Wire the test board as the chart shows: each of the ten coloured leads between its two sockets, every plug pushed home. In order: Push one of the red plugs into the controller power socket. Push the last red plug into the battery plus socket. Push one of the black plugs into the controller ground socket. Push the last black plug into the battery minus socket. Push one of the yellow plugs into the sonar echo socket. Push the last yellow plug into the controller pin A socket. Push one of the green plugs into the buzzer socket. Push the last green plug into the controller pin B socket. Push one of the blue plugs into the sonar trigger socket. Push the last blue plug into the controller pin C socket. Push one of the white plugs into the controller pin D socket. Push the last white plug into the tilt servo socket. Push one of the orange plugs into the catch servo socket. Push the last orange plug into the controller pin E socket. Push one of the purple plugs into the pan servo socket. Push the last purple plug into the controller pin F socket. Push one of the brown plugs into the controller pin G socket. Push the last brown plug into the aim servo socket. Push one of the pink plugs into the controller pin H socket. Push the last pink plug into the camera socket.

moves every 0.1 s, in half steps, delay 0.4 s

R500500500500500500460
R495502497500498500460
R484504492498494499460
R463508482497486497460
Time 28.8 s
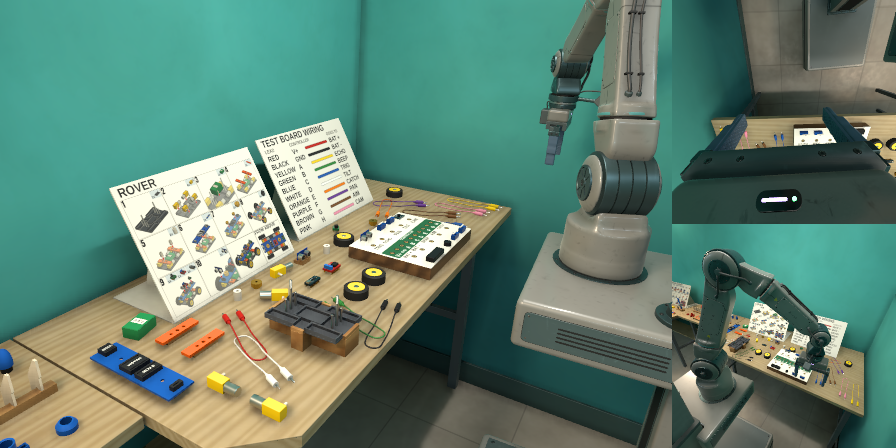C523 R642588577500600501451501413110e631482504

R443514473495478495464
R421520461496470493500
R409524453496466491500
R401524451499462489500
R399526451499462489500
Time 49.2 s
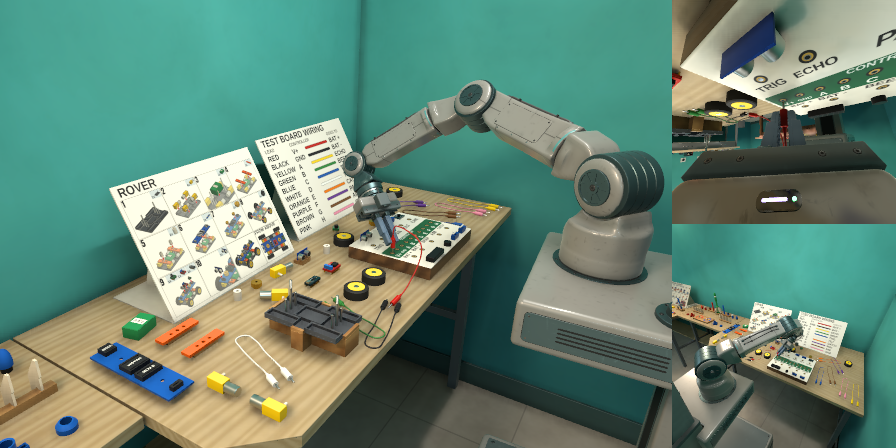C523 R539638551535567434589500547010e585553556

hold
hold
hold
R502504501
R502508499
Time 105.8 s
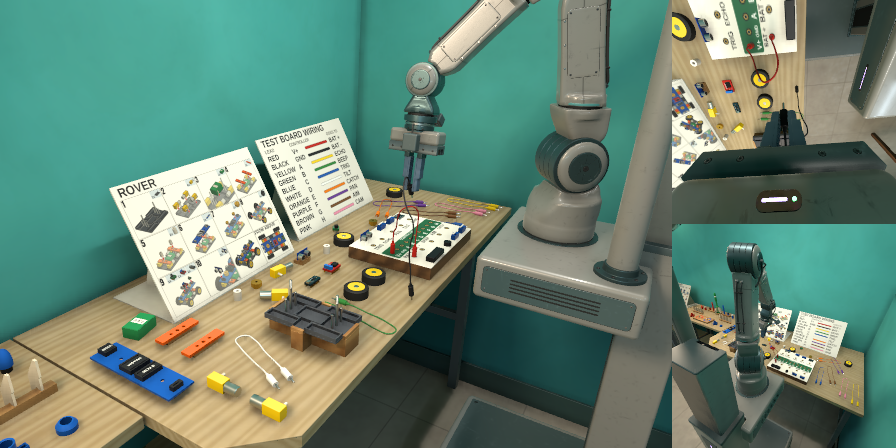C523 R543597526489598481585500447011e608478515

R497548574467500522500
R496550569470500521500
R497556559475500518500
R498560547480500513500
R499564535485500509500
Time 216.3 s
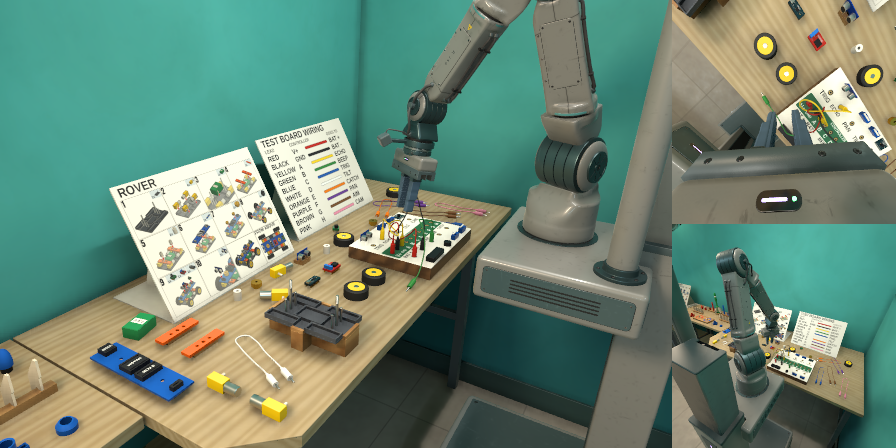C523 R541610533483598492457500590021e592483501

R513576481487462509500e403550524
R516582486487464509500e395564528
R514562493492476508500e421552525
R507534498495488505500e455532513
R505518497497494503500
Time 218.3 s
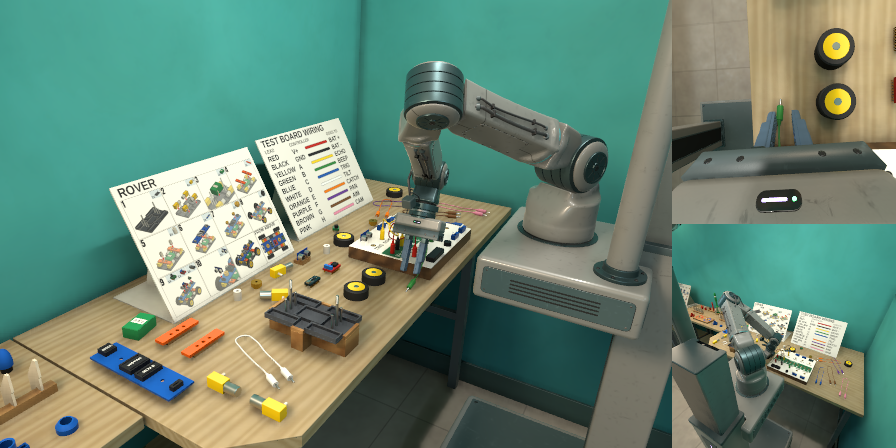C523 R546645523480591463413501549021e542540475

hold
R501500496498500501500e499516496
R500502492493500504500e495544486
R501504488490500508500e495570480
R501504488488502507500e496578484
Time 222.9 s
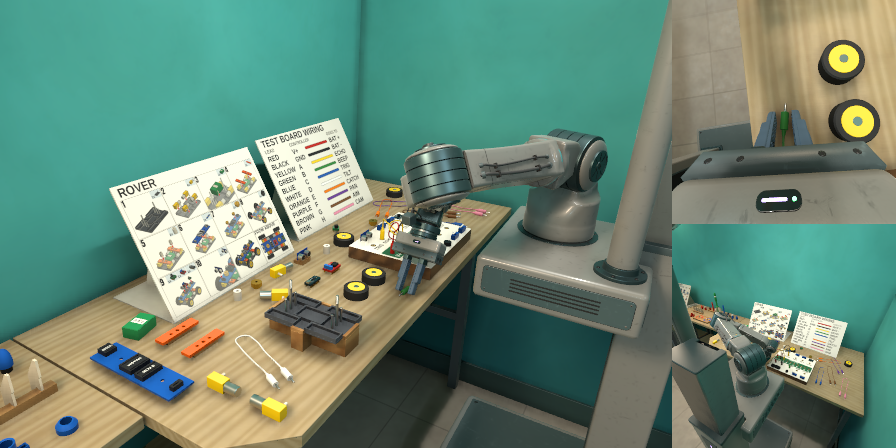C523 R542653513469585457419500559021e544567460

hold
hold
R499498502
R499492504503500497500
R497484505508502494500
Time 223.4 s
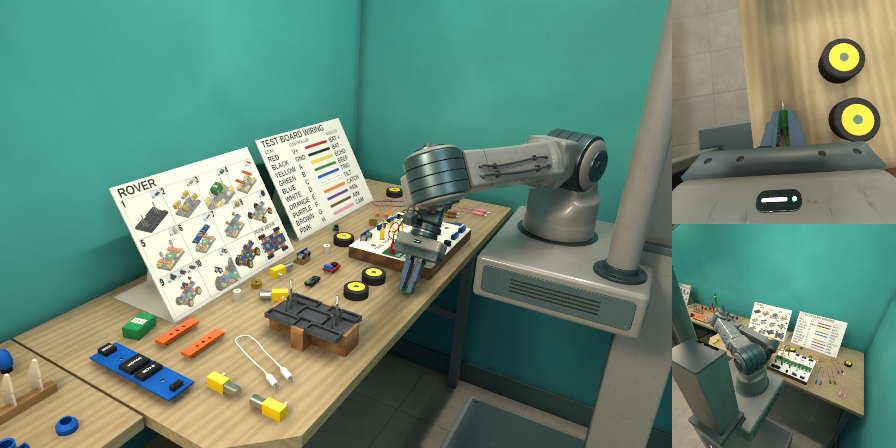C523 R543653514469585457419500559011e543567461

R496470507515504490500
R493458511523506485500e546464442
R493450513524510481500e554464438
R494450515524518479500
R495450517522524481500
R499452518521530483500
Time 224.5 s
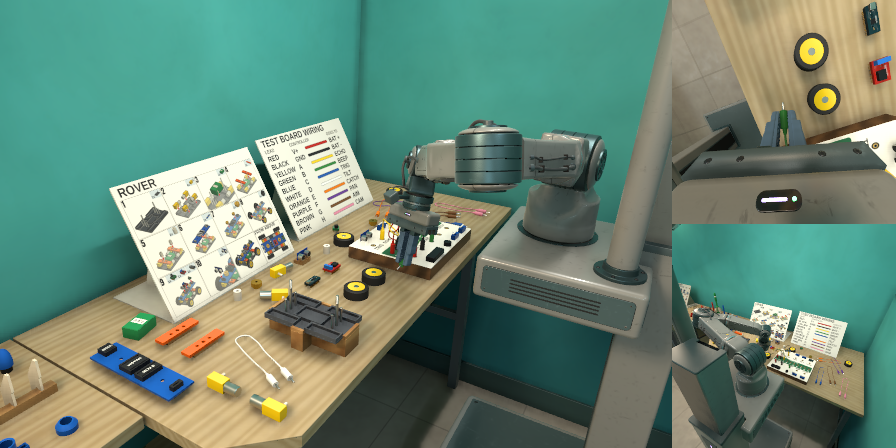C523 R541634519485598488436500577011e561554443

R514470518508536484500e503502497
R518476517507536483500e495506503
R518478517505536483500e488510505
R518478517504538485500
R521478516504538485500
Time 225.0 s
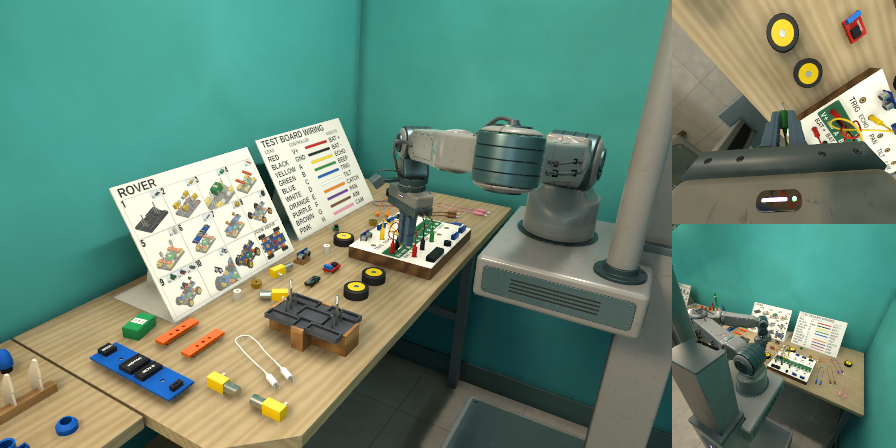C523 R542626523498600499460500591011e565553439

R521478516502538484500
R521480516500538484500e474508522
R520482518500538485500
R523484521498536485500
R525486523498538485500
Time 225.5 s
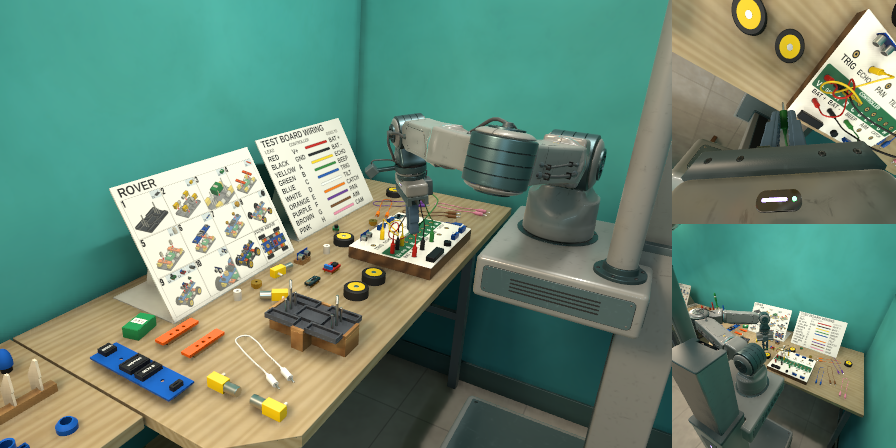C523 R548619528514599502495499600011e561554442

R526490526498538485500e462502542
R529490524495538486500e459508545
R528490526495538488500
R528492528495538488500
R528492526493538486500
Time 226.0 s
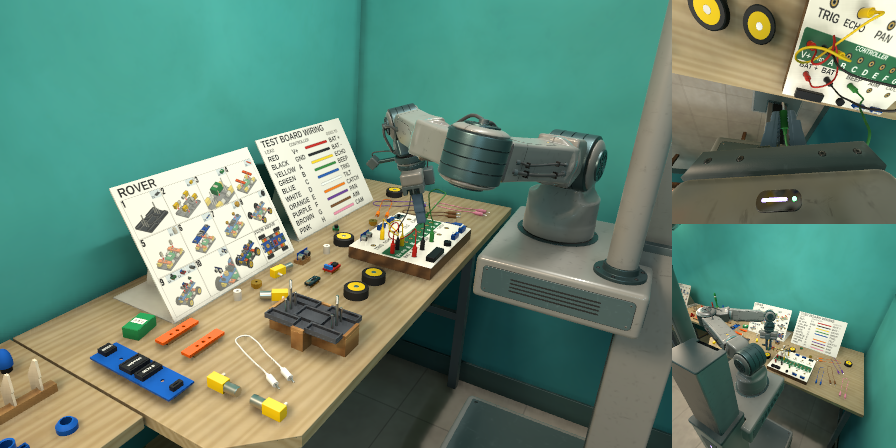C523 R553615533525597494525499597011e555554448

R528492526493538488500
R525492529492538490500e467470572
R522496533490538489500e466468580
R519496536490538489500e467478586
R516500541492538492500e473472594
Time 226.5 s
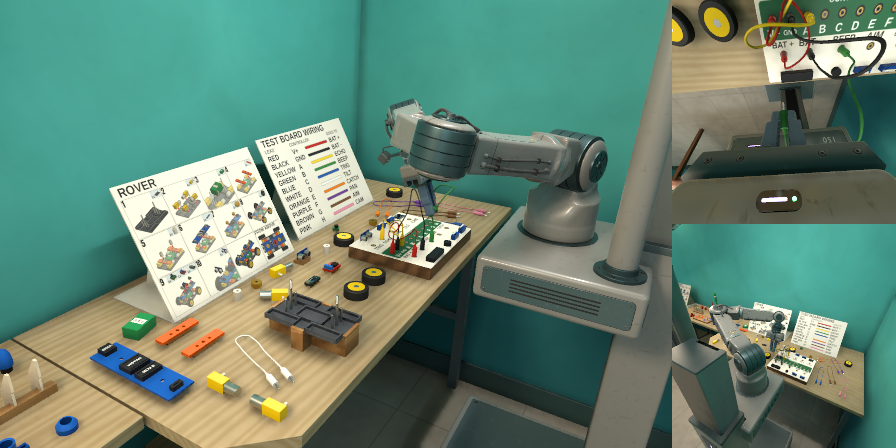C523 R560613539532593480555499583011e545555462

R515500543491538494500e478464598
R515500543489538493500e487454604
R513500543489538493500e489466603
R512502542489538495500e494476602
R510504542490538497500e501474599
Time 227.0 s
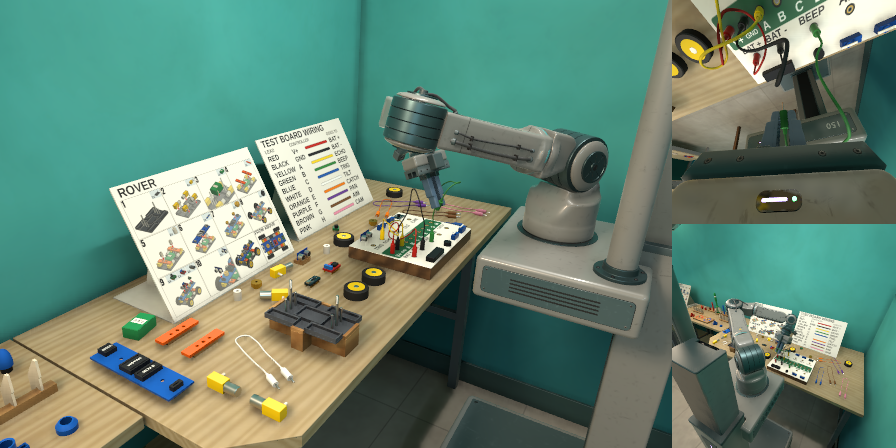C523 R565612550529587460582499557011e535546487

R500506539488540497500e507470597
R491506535488540497500e516464595
R481510532486538496500e524460591
R475512531486538498500e531458587
R472512528487538501500e534462583
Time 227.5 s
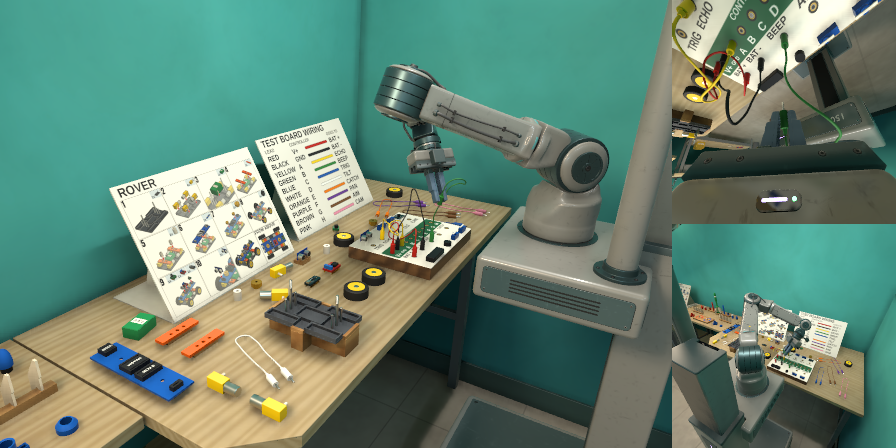C523 R568613560518582446595499530011e534540508

R470512527487538501500e533468577
R469514525487538503500e526486567
R465518522489536503500e522498558
R463526509491528504500e516500541
R459536498493520502500e504508524
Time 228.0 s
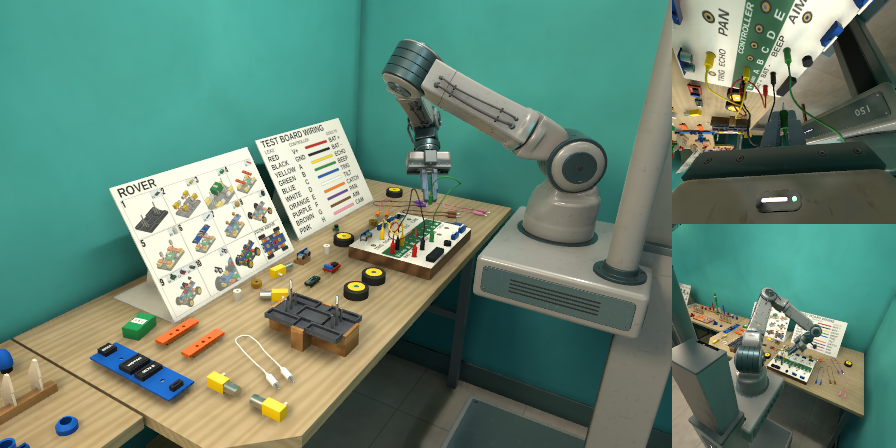C523 R562616568496573432600499493011e541529535

R462552488498512501500
R469562486500506500500
R482558489500502500500
R495548497
R502532501
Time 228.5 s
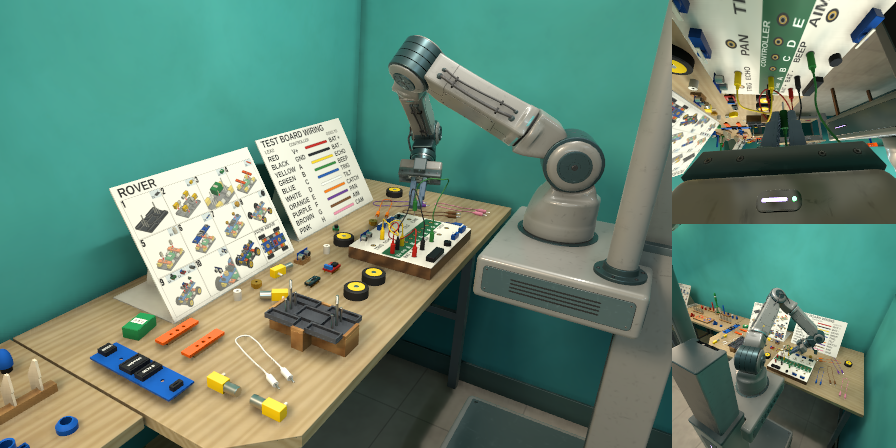C523 R553622570480568429596500472011e544529544

R500520500
R500508500
hold
hold
hold
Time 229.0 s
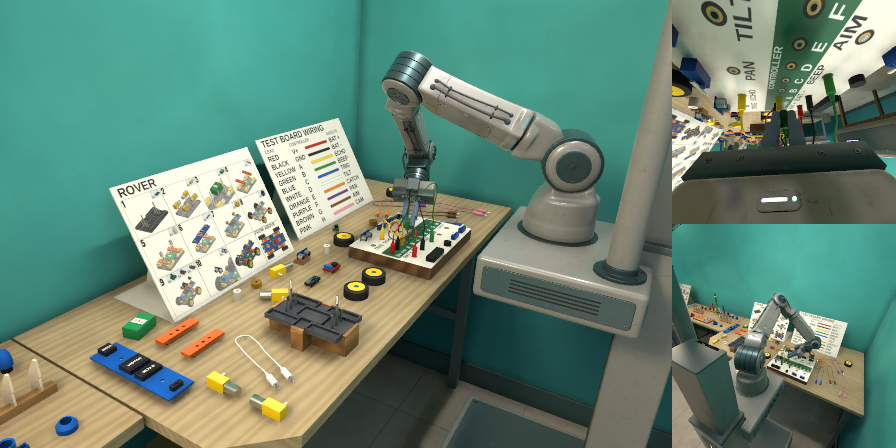C523 R550634568479567429596499470011e541537546

R500502500
R500506500
R500510500
R500512500
R500512500
R500512500
R500512500
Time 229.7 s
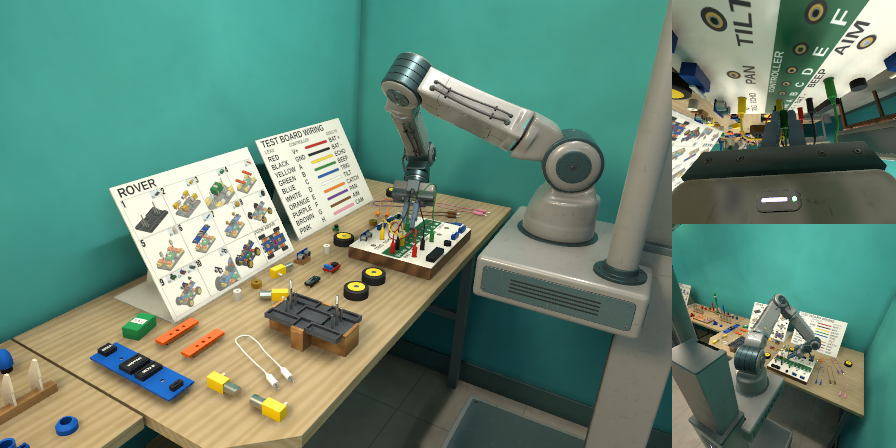C523 R550636568479568429596500471011e541538547

R500512500
R500512500
R500512500
R500516500
R500500500500500500500
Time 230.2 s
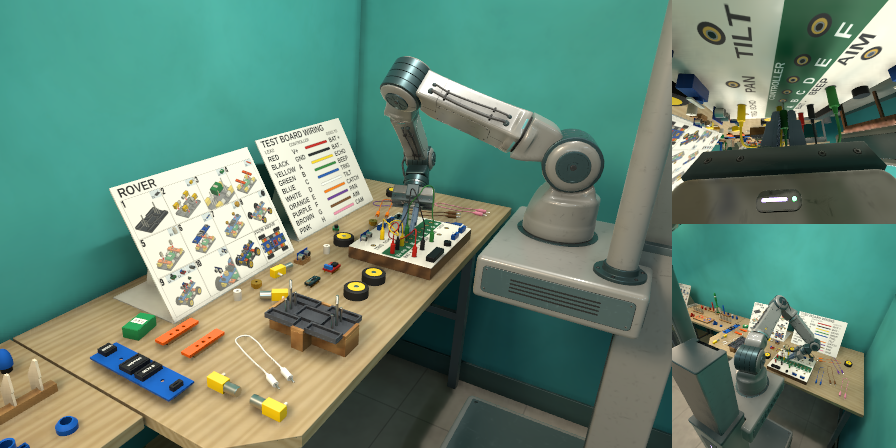C523 R550639568479568429596499471011e541541548

hold
hold
hold
hold
hold
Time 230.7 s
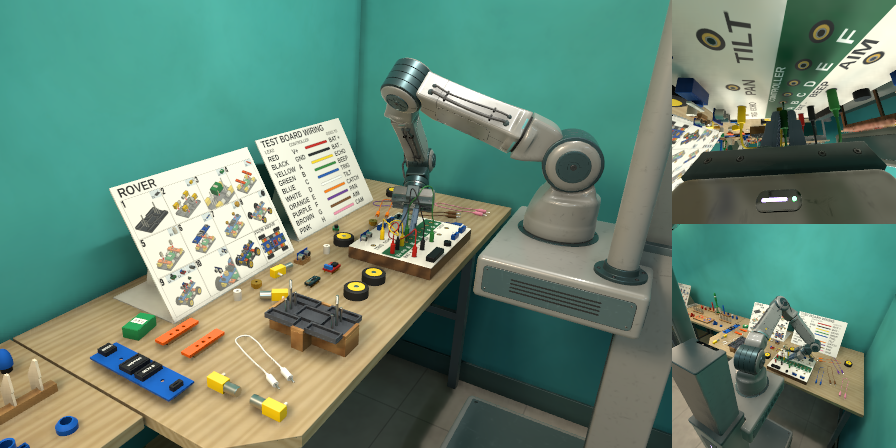C523 R550639568478566428596500471011e541541549

R500498500
R500496500
R499496498
hold
R499502498
R501504498
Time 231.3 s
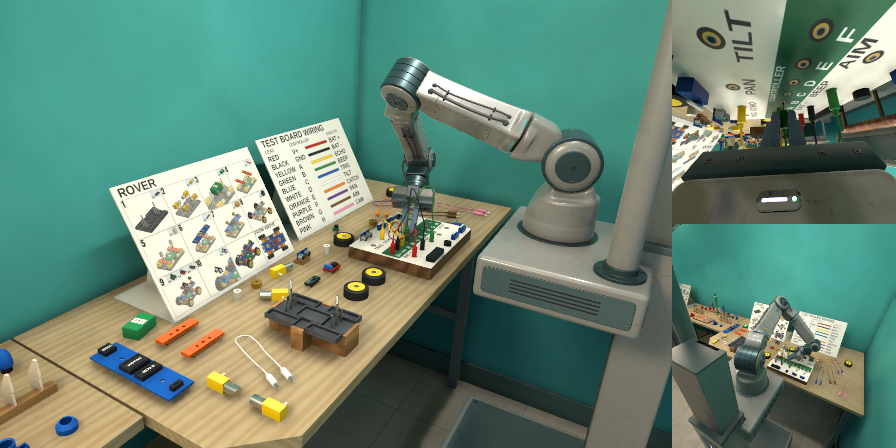C523 R550639568478567429596500471011e541541549

R500508500
R500508500
R500510500
R500512500
hold
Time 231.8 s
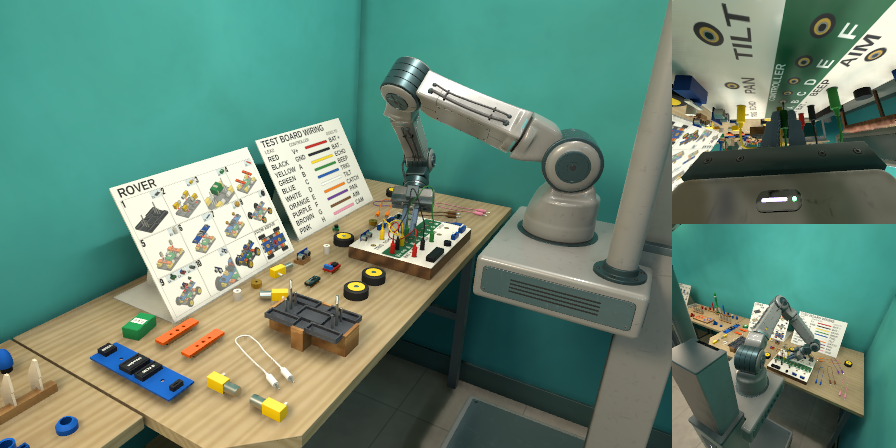C523 R550639568478567429596500471011e541541548

hold
hold
R500504500
R500506500
R500510500
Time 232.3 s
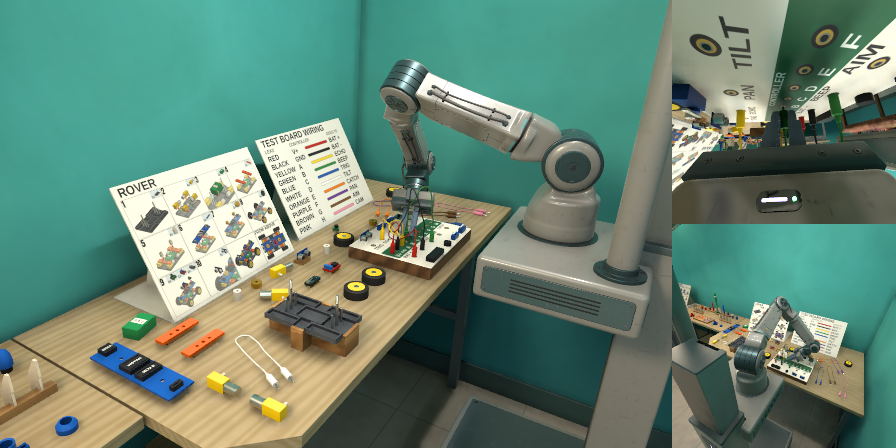C523 R550641568478566429596500471011e541542549

R500514500
R500516500
R500516500
R500514500
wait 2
R500506500
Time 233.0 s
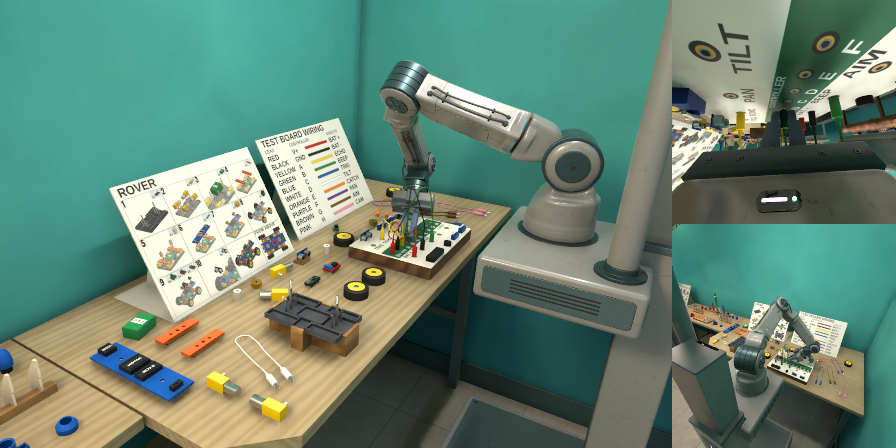C523 R550643568478566428596500471011e541544550

hold
hold
R500500500500500500500
hold
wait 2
R500500500500500500510
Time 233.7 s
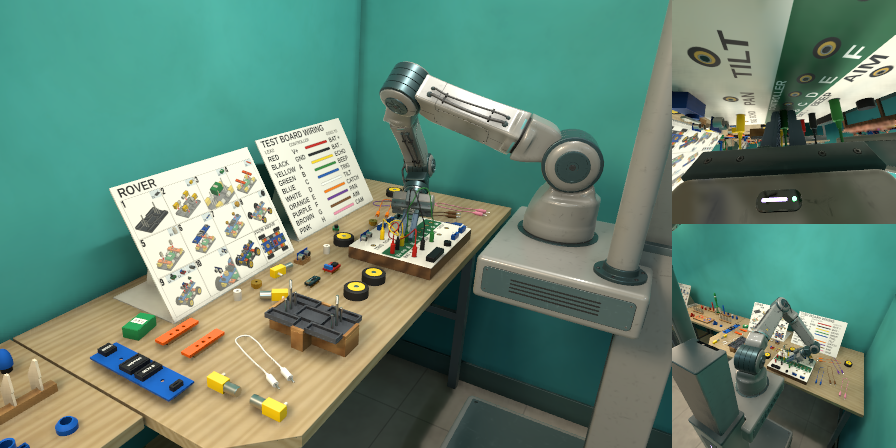C523 R550643568478566428596500471011e541543550

R500502500502500499507
hold
R500502500
R501500502
R502494509
R504484516
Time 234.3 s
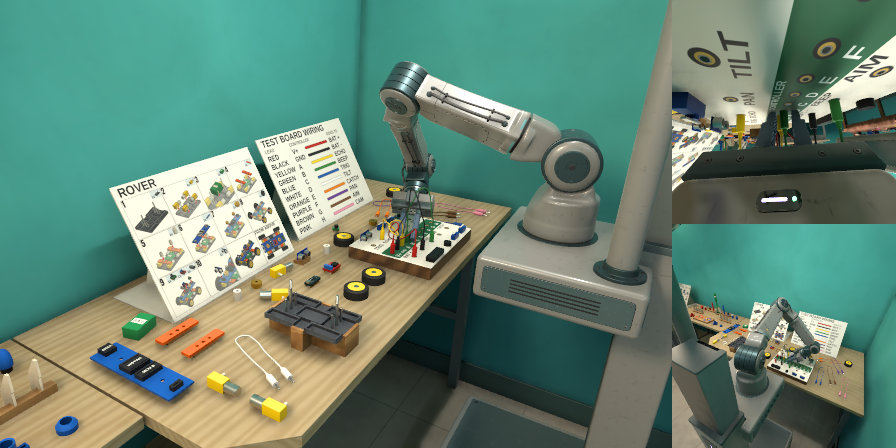C523 R550643568478566428596500471021e541543550

R509470527
R511462536502502501503
R514462541504504499500
R517468538509510496503
R520480534514516493500e505482495
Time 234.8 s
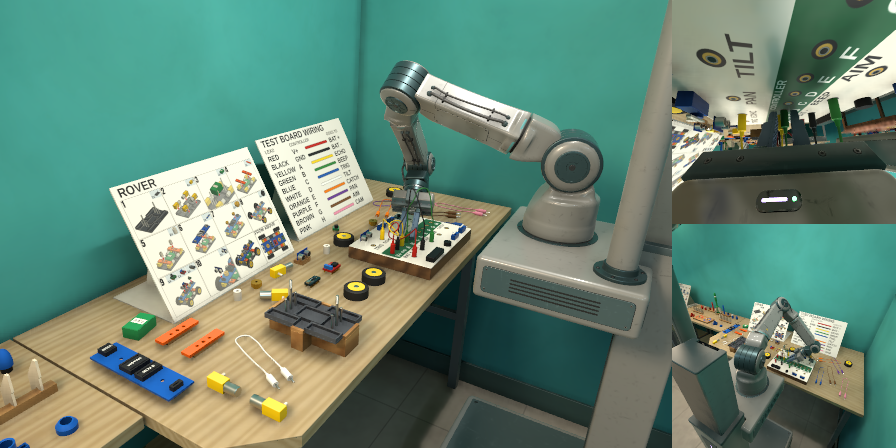C523 R550641569478567429596500471018e541543550

R521490528519522492500
R522500526521526489500
R524502525524528488500
R524506525524528486500
R524506525525530484500
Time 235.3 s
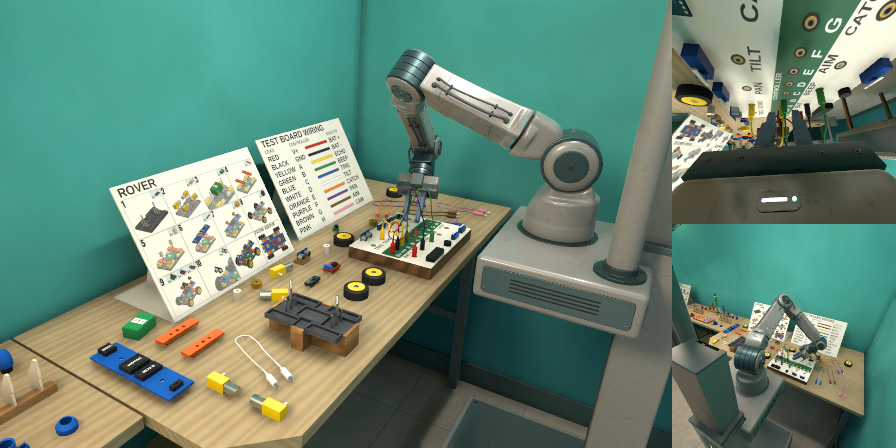C523 R555633579475573436593500462022e544536552

R524506525523530483500
R524504525521530483500e486500467
R524504525522528481500
R524504525520528478500
R524504525520528478500
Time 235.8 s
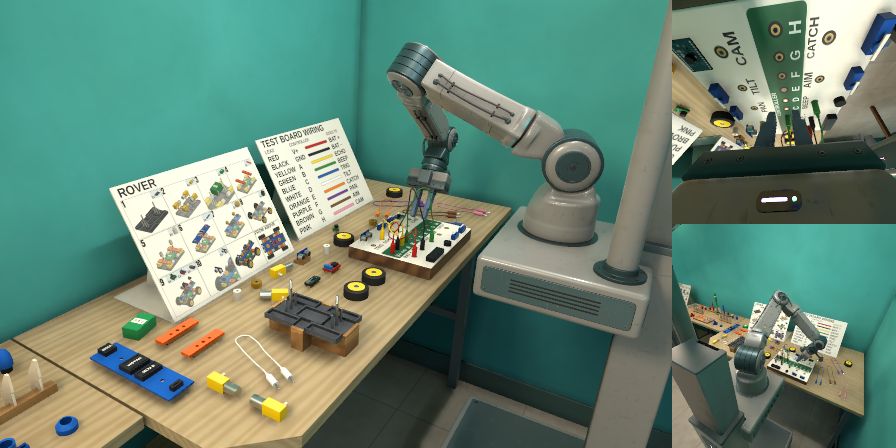C523 R561634586471587460580500440022e544532546

R526504526518530478500
R524504525516530477500
R526504526514530477500
R526504526515528475500e478534467
R526504526513528474500e476540467
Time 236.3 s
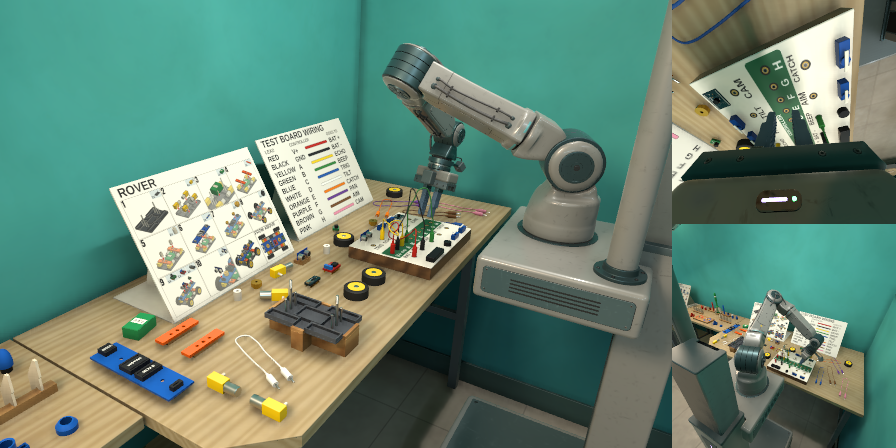C523 R566635592478596481564500423022e540533539

R524504525513530474500
R524504525511530474500
R527504524509528473500
R525504523507528473500
R527504524505530472500
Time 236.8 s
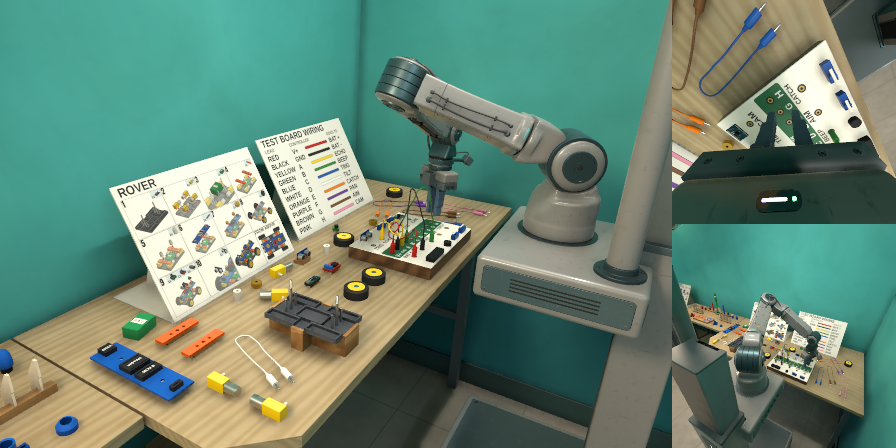C523 R573636598495600497542499409022e536540531

R524504525505530472500
R526504526503530472500
R527504524501530471500e492566514
R527504524499530471500e495566519
R525502523499528473500e502562532
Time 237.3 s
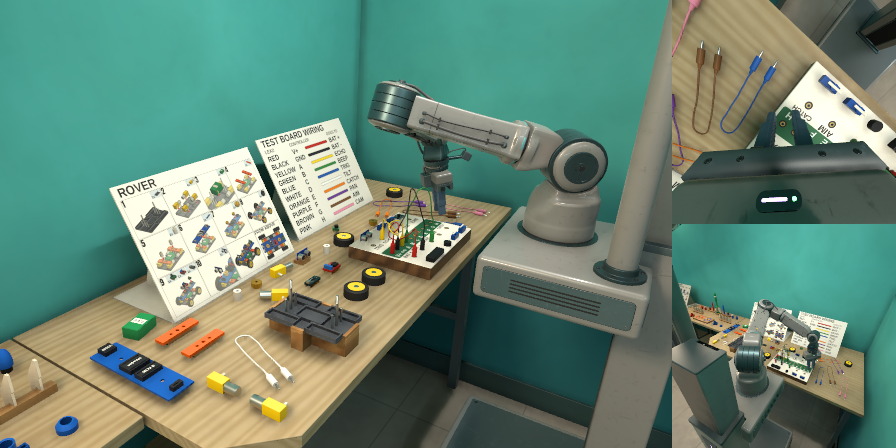C523 R579637604519598503517499401022e532551528

R525502523497528472500
R525504523496530474500
R525504523495530474500
R525504523493530473500
R525504523491528473500
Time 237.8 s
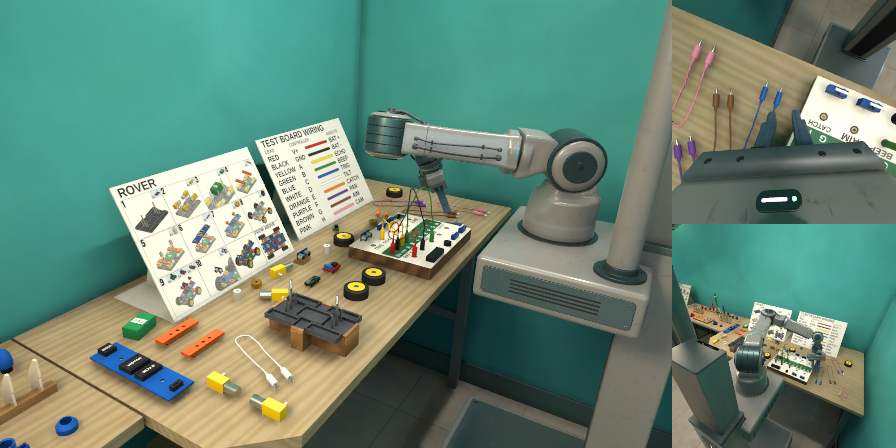C523 R585638610542590496491500400022e530567532

R525508521490528475500
R525516517491524479500
R522526512493518486500
R515532504496512491500
R513534499497506495500
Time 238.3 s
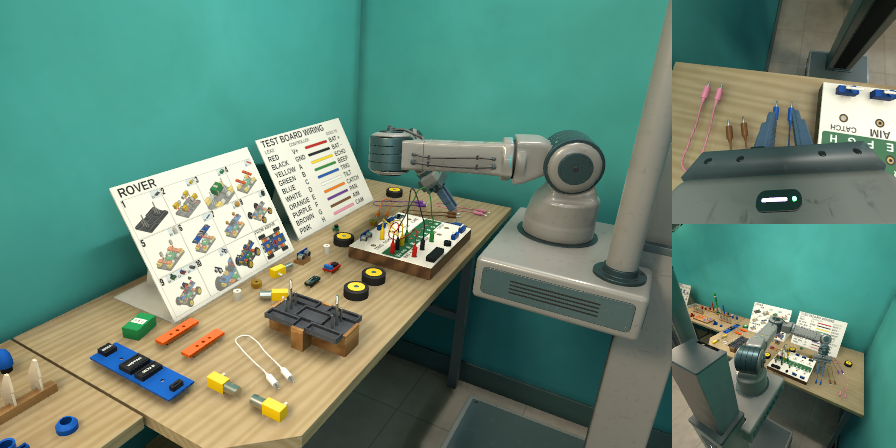C523 R592639616559577478465500406022e534580545

R507528498
R504518499
hold
hold
hold
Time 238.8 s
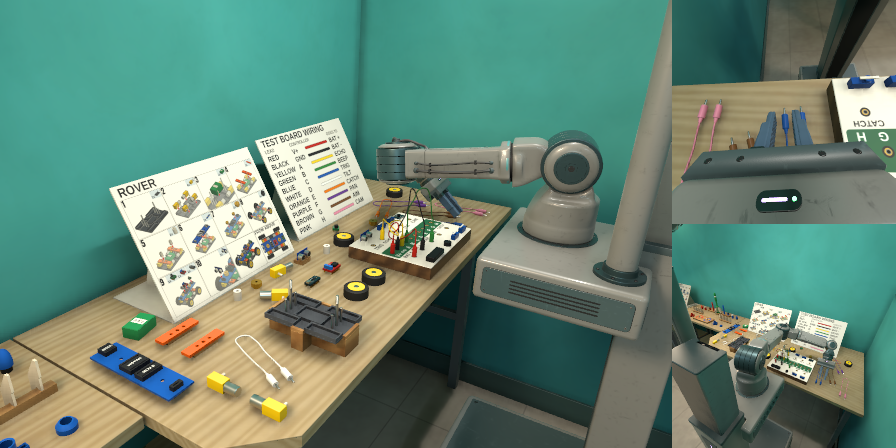C523 R597645619564568465452500412022e539588555

R500500500
R501506498
R502510499501498502500
R502512499
R501512498501498502500
R501512498
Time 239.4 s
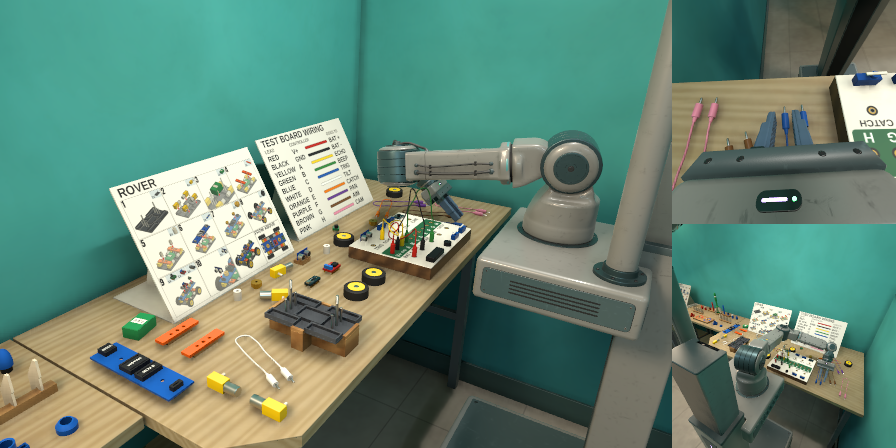C523 R597647619564568465452500412022e540589556

R501512498
R500512500
R500512500
R502512501
R502512501
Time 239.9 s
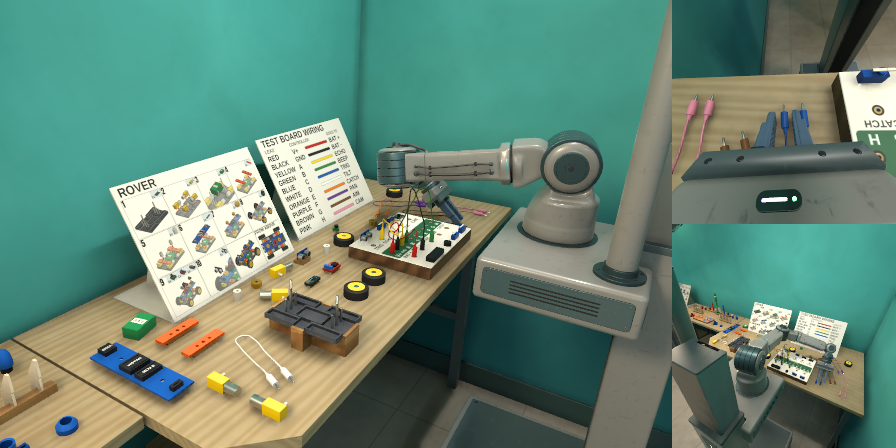C523 R598650618564569466453500412022e540590555

R500500500
hold
hold
hold
hold
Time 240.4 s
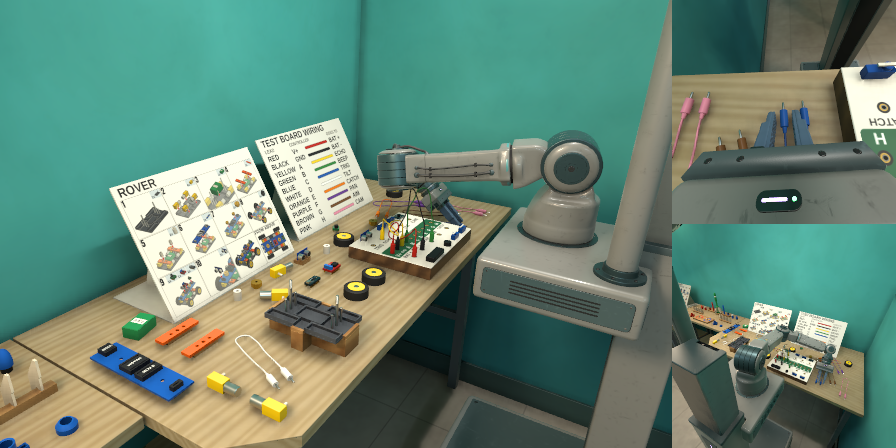C523 R598652618564569466453500412022e540591555

hold
R502500501500500500478
hold
hold
hold
hold
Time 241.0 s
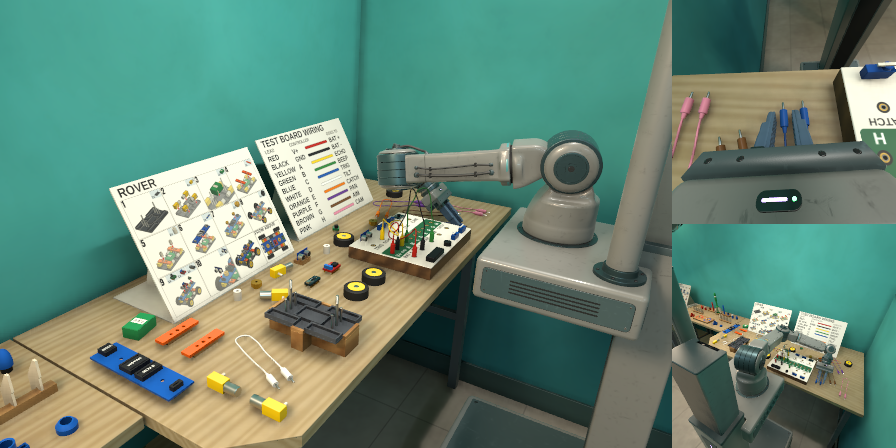C523 R597652618564569466453500412022e540591555

hold
R500498500
R500494500
R500486500500498500500
R500476500501494502500
R500468500501490502500
R500460500501482502500
R500456500501476504500
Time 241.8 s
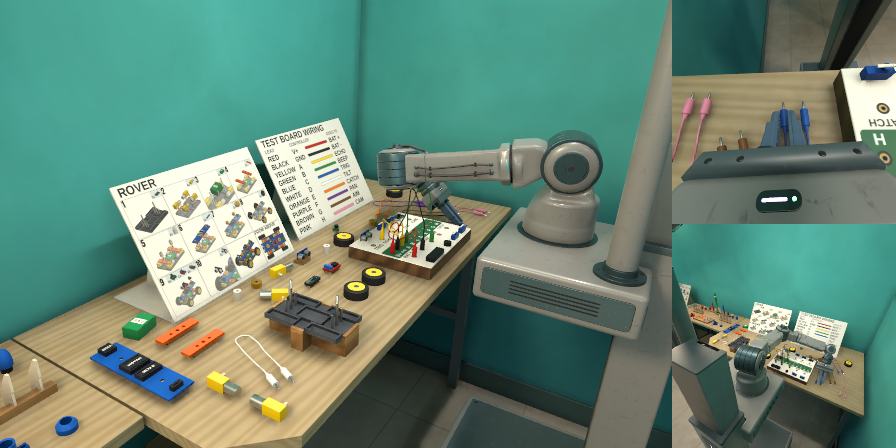C523 R598652618564569466453500412010e540591555

R500456500502470507500
R502456501502464507500
R502458501502462507500
R500458500502460507500
R500460500500460508500
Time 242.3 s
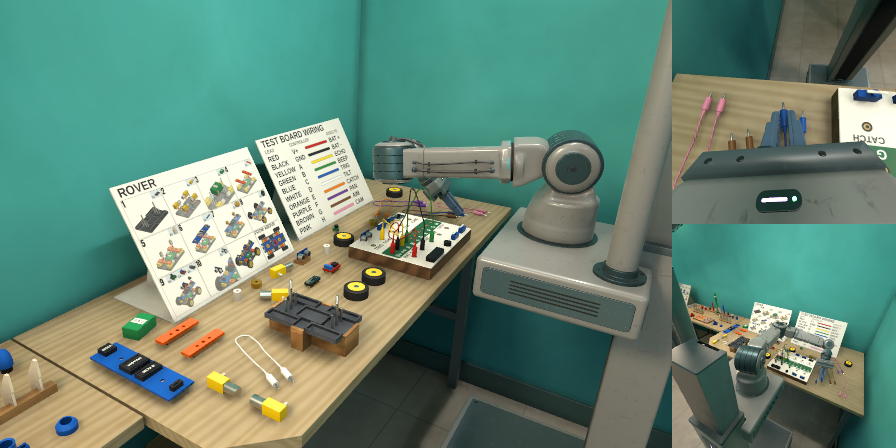C523 R598642618565572476466500406010e536586550

R500460500500460508500
R502460501500460508500
R502460501500460508500
R500460500498460508500
R499460502496460507500
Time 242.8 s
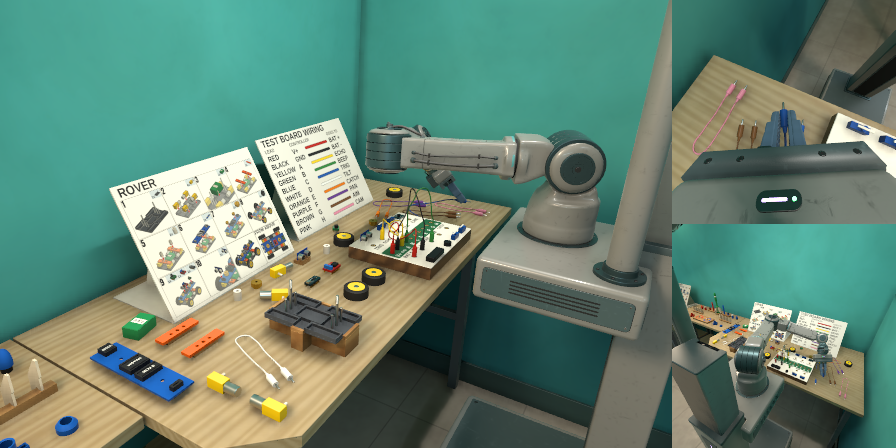C523 R598632618564577500500500400010e531575538

R499460502496460507500e506434477
R500460500498462508500
R500460500496460507500
R500460500496460507500
R500460500494460507500
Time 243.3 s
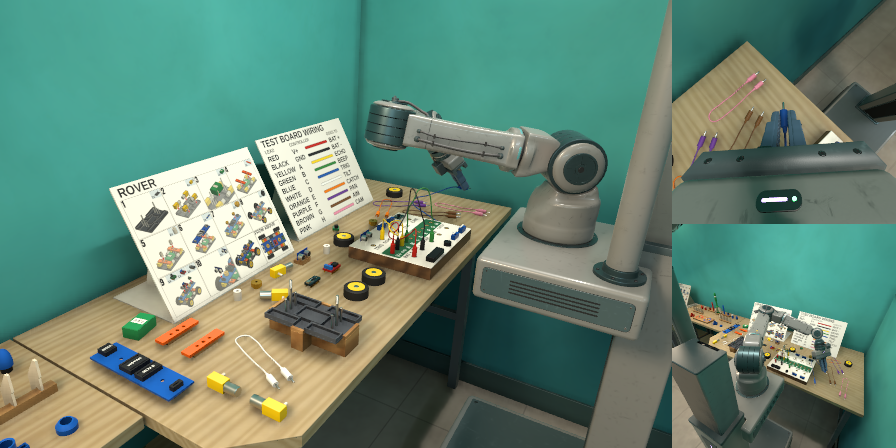C523 R598622619555581520535499406010e530559529

R500460500494460507500
R498460499494460507500
R499460498494460507500
R495460497492460506500
R495460497492460506500
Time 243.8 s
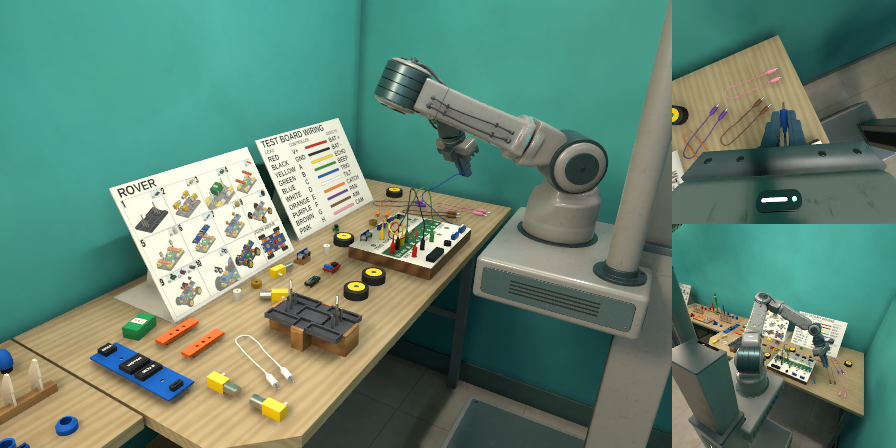C523 R598611619540585533565499424010e535538524

R494462498491460504500
R493462496491460504500
R491460496491460504500
R491460496491460504500
R491462496491460502500
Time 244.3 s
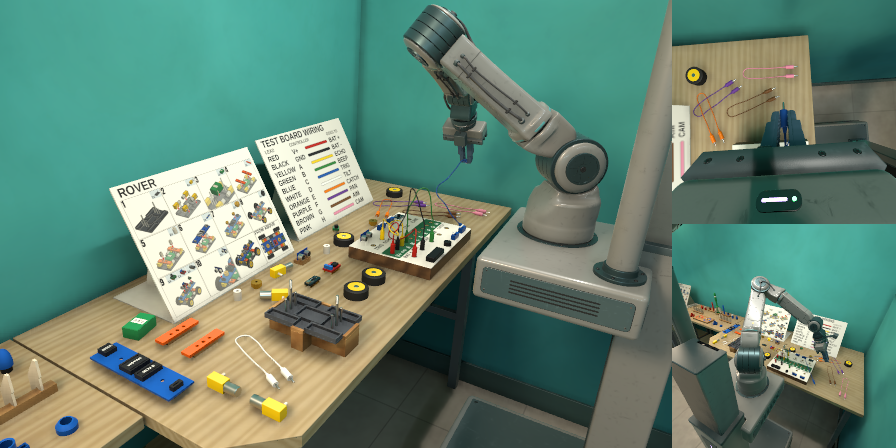C523 R597601618522589540587500451010e549514522

R489462495491462502500
R489462493491462502500
R489460495491460502500
R489462495491460502500
R489462495492460500500
